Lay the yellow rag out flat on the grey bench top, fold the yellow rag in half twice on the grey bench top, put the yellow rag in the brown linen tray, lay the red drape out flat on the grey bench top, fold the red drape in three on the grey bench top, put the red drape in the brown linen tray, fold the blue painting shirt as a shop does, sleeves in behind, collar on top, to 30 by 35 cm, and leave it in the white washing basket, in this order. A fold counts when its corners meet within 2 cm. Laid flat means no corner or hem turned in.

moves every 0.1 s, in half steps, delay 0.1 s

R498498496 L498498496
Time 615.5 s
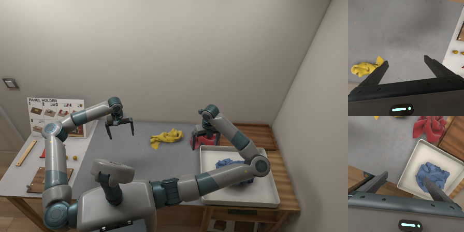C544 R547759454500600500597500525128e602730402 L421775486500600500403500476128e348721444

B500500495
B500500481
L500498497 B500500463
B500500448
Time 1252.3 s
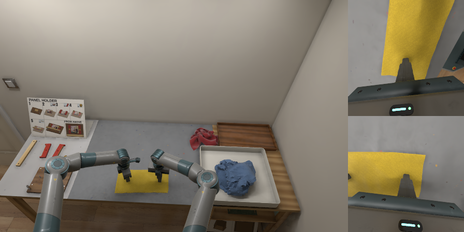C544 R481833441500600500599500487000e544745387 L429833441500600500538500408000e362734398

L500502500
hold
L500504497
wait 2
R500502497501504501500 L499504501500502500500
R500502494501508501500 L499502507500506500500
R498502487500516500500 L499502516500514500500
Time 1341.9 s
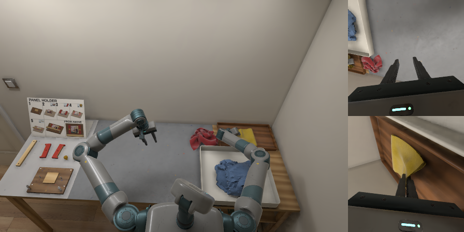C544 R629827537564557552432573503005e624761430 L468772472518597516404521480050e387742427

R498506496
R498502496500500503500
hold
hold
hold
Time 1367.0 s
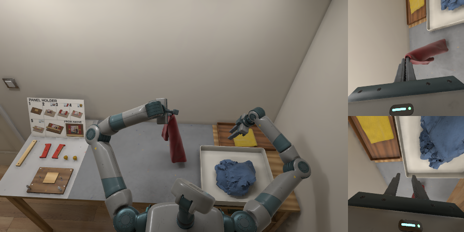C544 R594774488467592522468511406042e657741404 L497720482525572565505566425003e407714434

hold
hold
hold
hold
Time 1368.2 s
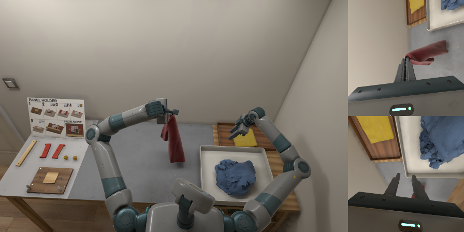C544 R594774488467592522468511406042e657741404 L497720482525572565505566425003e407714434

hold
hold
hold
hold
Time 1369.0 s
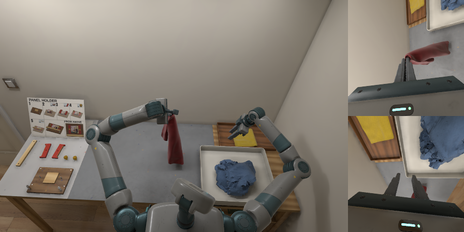C544 R594774488467592522468511406042e657741404 L497720482525572565505566425003e407714434

hold
hold
hold
hold
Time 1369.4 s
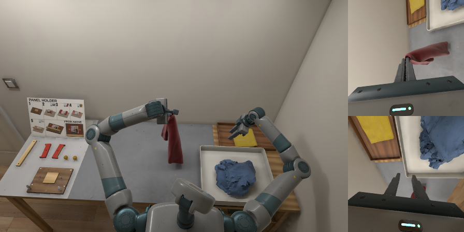C544 R594774488467592522468511406042e657741404 L497720482525572565505566425003e407714434

hold
hold
hold
hold
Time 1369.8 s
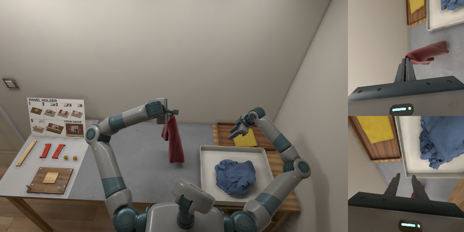C544 R594774488467592522468511406042e657741404 L497720482525572565505566425003e407714434

hold
hold
hold
hold
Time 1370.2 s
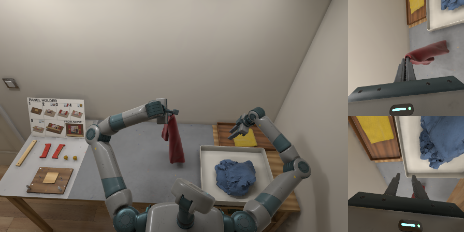C544 R594774488467592522468511406042e657741404 L497720482525572565505566425003e407714434

hold
hold
hold
hold
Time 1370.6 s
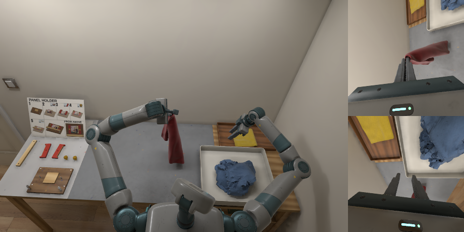C544 R594774488467592522468511406042e657741404 L497720482525572565505566425003e407714434

hold
hold
hold
hold
B499503500
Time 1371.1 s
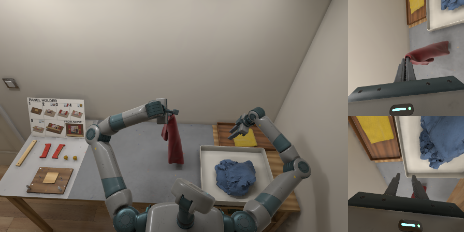C544 R594774488467592522468511406042e657741404 L497720482525572565505566425003e407714434

B496512500
B492523500
B488534500
B485544500
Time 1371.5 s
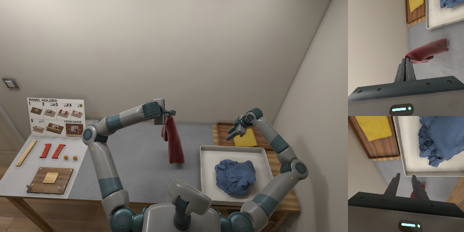C544 R586774486466592522468511406042e648741402 L488720480524572565505566425003e398714432

B483553500
B481558500
B480561500
B479562500
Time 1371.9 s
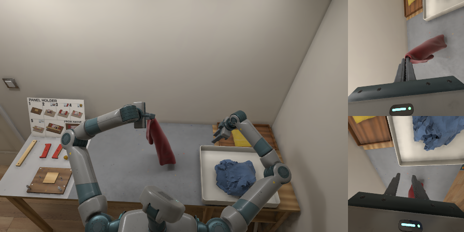C544 R563774480467592522468511406042e630741397 L466720474525572565505566425003e380714427

B480561500
B481557501
B483551501
B485544500
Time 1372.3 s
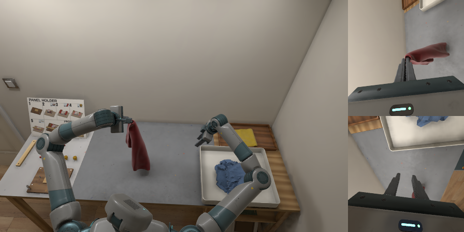C544 R534774472467592522468511406042e598741388 L437720466525571565506566425003e348714418

B488535500
B492524500
B496512500
hold
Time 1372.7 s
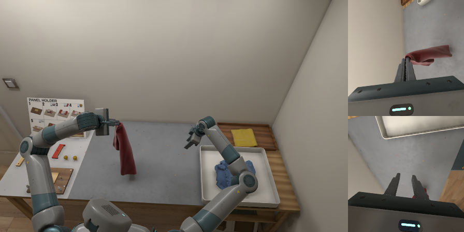C544 R523773469467592522468511406042e586741385 L425720463525571565506566425003e337714415

hold
hold
hold
hold
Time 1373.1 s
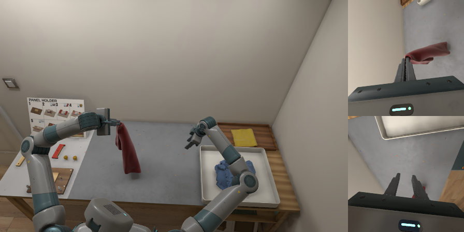C544 R524774469467592522468511406042e587741385 L427720463524572565505566425003e337714415

hold
hold
hold
hold
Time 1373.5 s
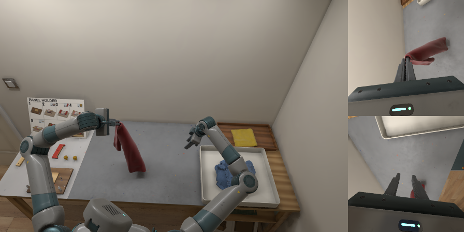C544 R524774469467592522468511406042e587741385 L426720463525572565505566425003e337714415

hold
hold
hold
hold
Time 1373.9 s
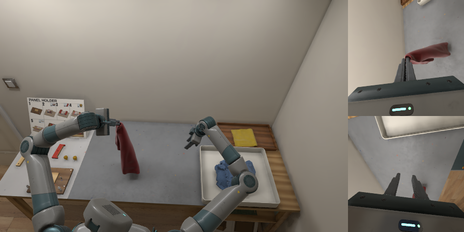C544 R524774469467592522468511406042e587741385 L426720463525572565505566425003e337714415

hold
hold
hold
hold
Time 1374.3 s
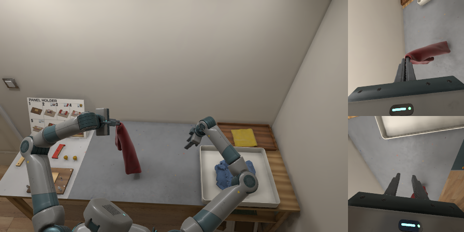C544 R524774469467592522468511406042e587741385 L427720463525572565505566425003e337714415

hold
hold
hold
hold
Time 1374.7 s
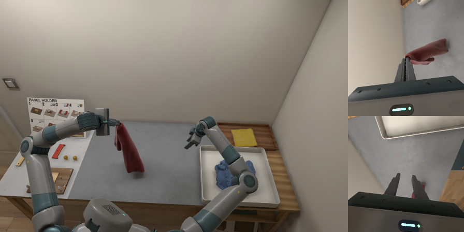C544 R524774469467592522468511406042e587741385 L427720463525572565505566425003e337714415

hold
hold
hold
hold
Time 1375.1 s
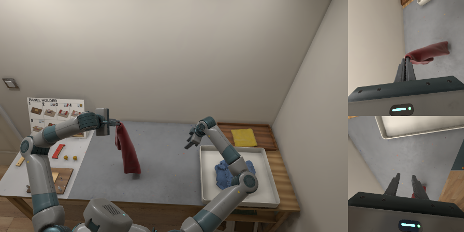C544 R524774469467592522468511406042e587741385 L427720463525572565505566425003e337714415

hold
hold
hold
hold
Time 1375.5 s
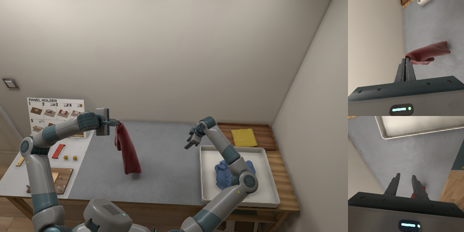C544 R524774469467592522468511406042e587741385 L426720463525572565505566425003e337714415

hold
hold
hold
hold
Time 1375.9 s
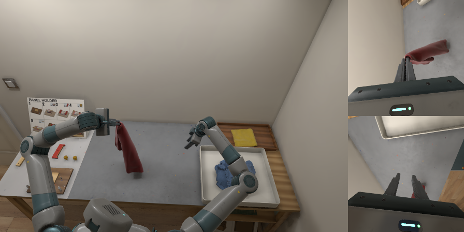C544 R524774469467592522468511406042e587741385 L426720463525572565505566425003e337714415

hold
hold
hold
hold
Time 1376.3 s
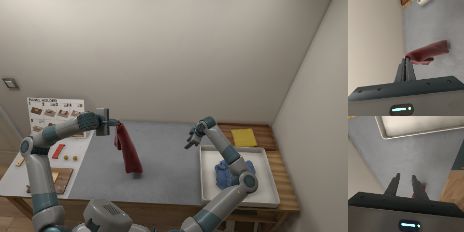C544 R524774469467592522468511406042e587741385 L426720463525572565505566425003e337714415

hold
hold
R494498497500498503494 L498498496500506500500
R488500495500496508500 L498496496499514499500
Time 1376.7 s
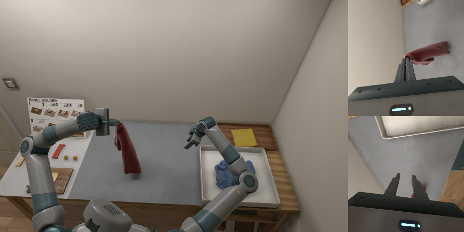C544 R524774469466592522468511406035e587741385 L427720463525572565505566425003e337714415

R480502492499494516500 L496496496500524497500
R471502490500492521500 L497496497498534496500
R466502490498490526500 L496498496498540496500
R463502490500490527500 L497496497498544496500
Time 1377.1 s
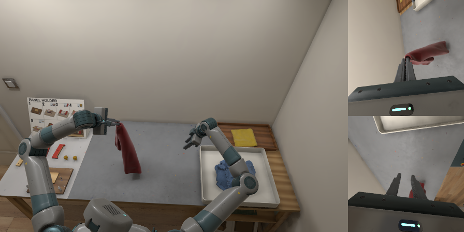C544 R521775468458589520471508405036e587743384 L426720463534572561496566425003e334717414

R461504492501490528500 L498496496500544494500
R459504492501490528500 L498494496501544496500
R454502491501490528500 L498496496501544496500
R451502491500490527500 L496496496503544497500
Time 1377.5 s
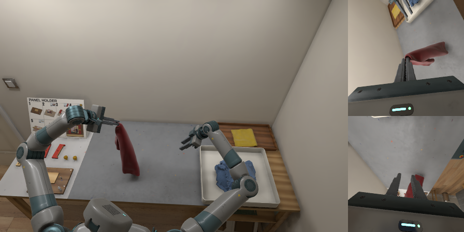C544 R514776467442580517476504403036e588749383 L426719463551571548476566428003e328725413

R448500488501490528500 L497498494503544500500
R448500488501490528500 L495498493504542501500
R448500488501490528500 L495496493503542503500
R449500491501490528500 L495496493503542506500
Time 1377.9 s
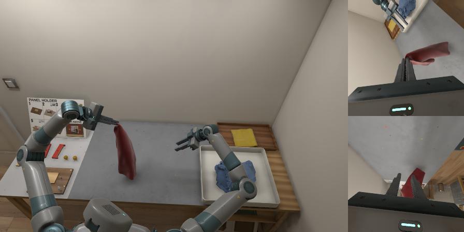C544 R505776466430570514481501402036e588755383 L426719462561571536460567437003e327729413

R446500494501492528500 L497496494503544508500
R446502494501492528500 L497498494503544508500
R443502494503492527500 L497498494503542508500
R442502493503492527500 L495498493502542507500
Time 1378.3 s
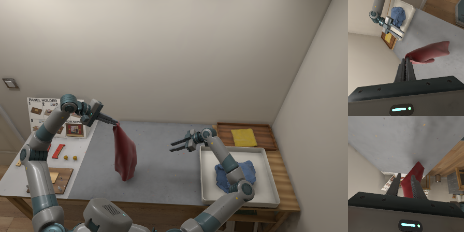C544 R498777465421560511485499401036e587760384 L425719462565573523445566449003e330730415

R440502492501492525500 L494496492502542504500
R439504493501494525500 L494496492500544503500
R439502493503494524500 L494496492500544503500
R437500495503494524500e477538514 L494498492499544501500
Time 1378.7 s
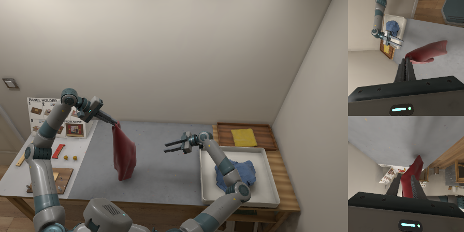C544 R487778464412546508490498401036e584768385 L425719461567574505431564466003e335730418

R436498496503494524500 L494498492499542499500
R433498496503494524500 L494498492497542497500e533488514
R430498496504494522500 L493498493496542496500e532480510
R433500496502496521500 L494496492497542494500e529472507
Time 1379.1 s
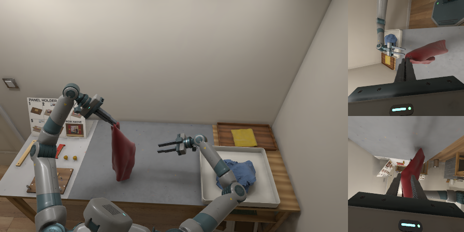C544 R478778464407536506493499400036e581773387 L424719460567574490426564480003e339729420

R443498494502496518500 L495498493497534494500
R459498495502498513500 L495496493498524496500e519480503
L497498494499514499500
hold
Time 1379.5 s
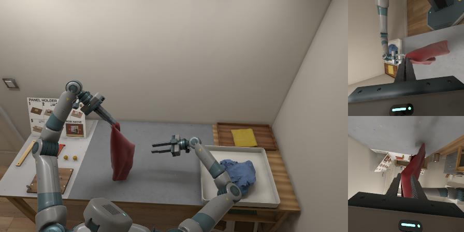C544 R469778464404527504495500400036e576779389 L423719460566572477425566493003e343725421

R496498496 L498498496
hold
hold
hold
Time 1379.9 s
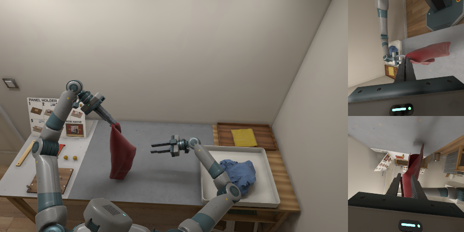C544 R469778464404526504495500400036e576780389 L423718459565572475425566494003e344724421

hold
hold
hold
hold
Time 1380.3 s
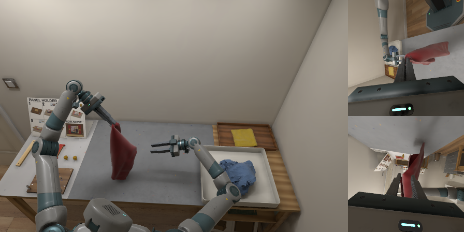C544 R469778464404526504495500400036e576780389 L423718459565572475425566494003e343724421

hold
hold
hold
hold
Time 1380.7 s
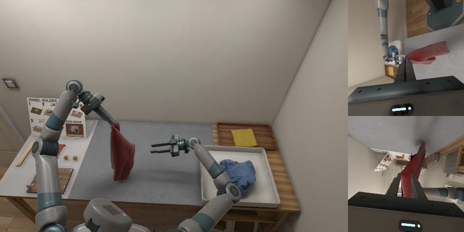C544 R469778464404526504495500400036e576780389 L423718459565572475425566494003e343724421

hold
hold
hold
hold
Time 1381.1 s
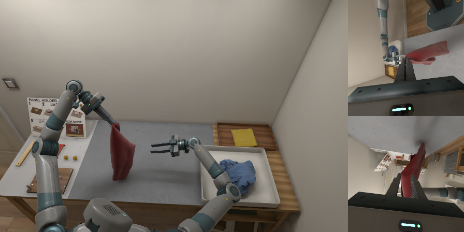C544 R469778464404526504495500400036e576780389 L423718459565572475425566494003e343724421

hold
hold
hold
hold
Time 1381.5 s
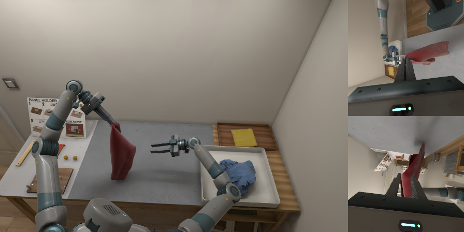C544 R469778464404526504495500400036e576780389 L423718459565572475425566494003e343724421

hold
hold
hold
hold
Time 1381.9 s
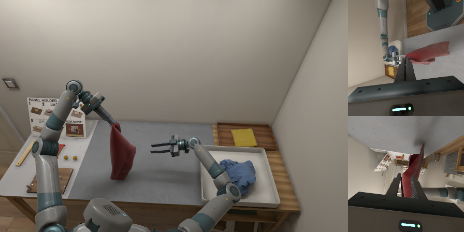C544 R469778464404526504495500400036e576780389 L423718459565572475425566494003e343724421

hold
hold
hold
hold
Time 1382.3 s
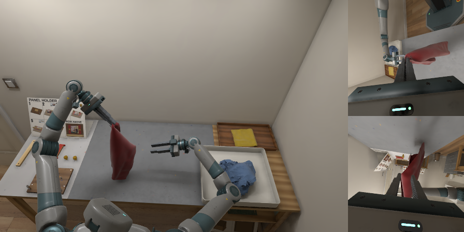C544 R469778464404526504495500400036e576780389 L423718459565572475425566494003e343724421

hold
hold
hold
hold
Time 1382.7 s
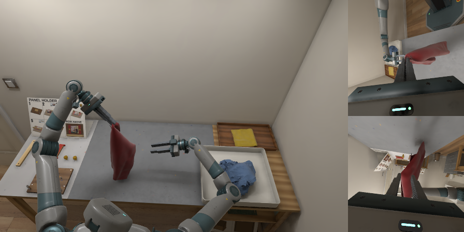C544 R469778464404526504495500400036e576780389 L423718459565572475425566494003e343724421

hold
hold
hold
hold
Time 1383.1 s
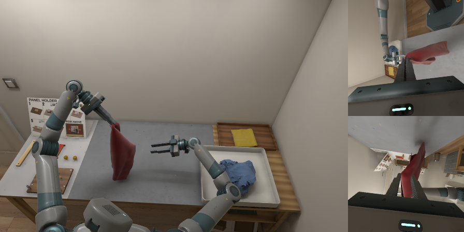C544 R469778464404526504495500400036e576780389 L423718459565572475425566494003e343724421

hold
hold
hold
hold
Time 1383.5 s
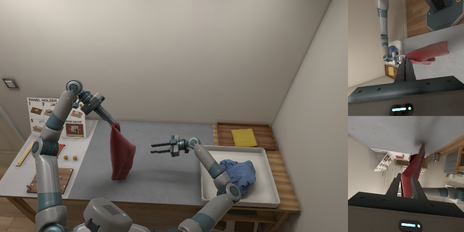C544 R469778464404526504495500400036e576780389 L423718459565572475425566494003e343724421

hold
hold
hold
hold
R497492500501496501490 L498496493501502499500e499496499
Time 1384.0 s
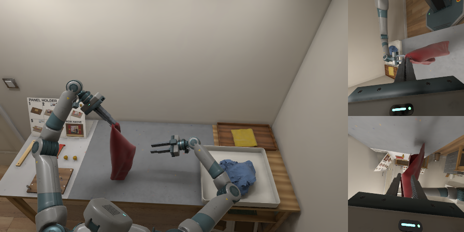C544 R469778464404526504495500400036e576780389 L423718459565572475425566494003e343724421

R496488502500490503500 L497496489
R492482506500484503500 L495494482500506500500e491488495
R489478509499478504500 L495494479500506500500
R485474511499474504500 L495492476500508500500
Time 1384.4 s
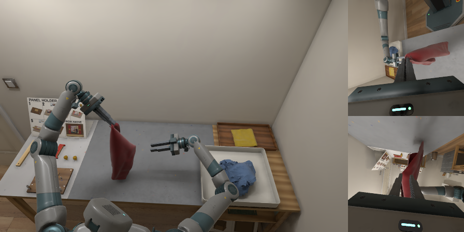C544 R468776465403525497503500400026e572779393 L423718457565572474425566496003e342723420

R479472508499472507500 L494492473500508500500e496494496
R475472507499472507500 L493492469500510500500
R473472506500474508500 L493492466500510500500e491490492
R468470503500474508500 L493492466500510500500
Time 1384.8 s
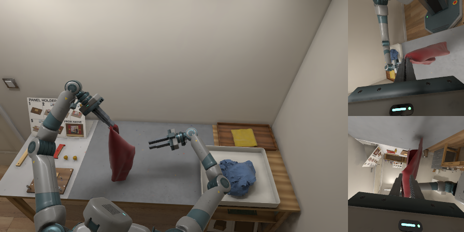C544 R464772467404520482519499402026e561777402 L422717453563572471425566500003e340722419

R459470501499474510500 L493490466500510500500e490486491
R450472498499474510500 L496490466500510500500
R443476494498476509500 L496490466500510500500
R440480489498480509500 L496492469500510500500
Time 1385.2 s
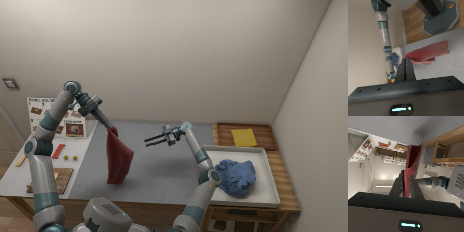C544 R457767467407515468533500405026e549775410 L421716448562572468425566504003e338720417

R440484486499482507500 L496492472499508499500
R441488484499484504500 L497492473499508499500
R443490483499486504500 L499494475500506500500
R442490480499488504500 L497494476500506500500
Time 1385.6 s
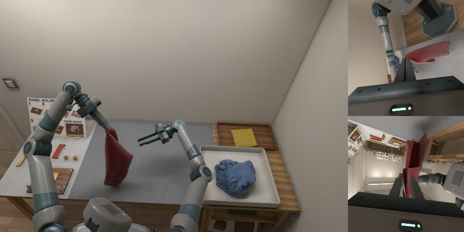C544 R447765465410512459542500409026e539774415 L420715444561571465426567507003e337720417

R442490477499490501500 L498492479500506500500
R441488476499492501500 L499492480500506500500
R444490476500492500500 L499492483500506500500
R455492478500494500500 L499494486
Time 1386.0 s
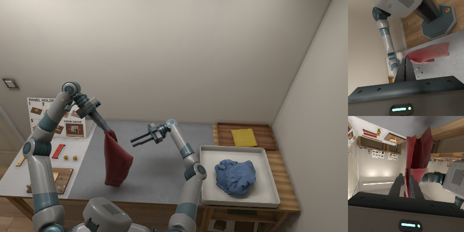C544 R439764462412510454546500411026e534774417 L420714442560571463426567509003e337720417

R469494483 L501496490
R483496490500498500500 L501498493
hold
hold
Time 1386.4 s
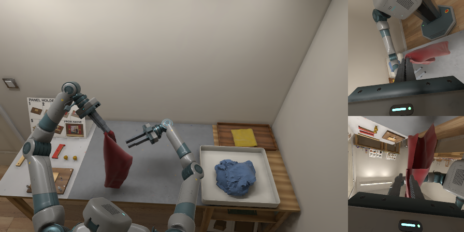C544 R433764460413510452548500412026e530774418 L419714441559571462426567510003e337720417

hold
hold
hold
hold
